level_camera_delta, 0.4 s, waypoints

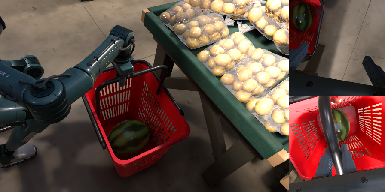R -25 625 538, 0 100 0, -46 0 89, 18. L -189 432 831, 0 100 0, -51 0 86, 110. Camera 1271, 9 79 60, 99 -11 0

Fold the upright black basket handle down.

R505502490501500500497 L500500500
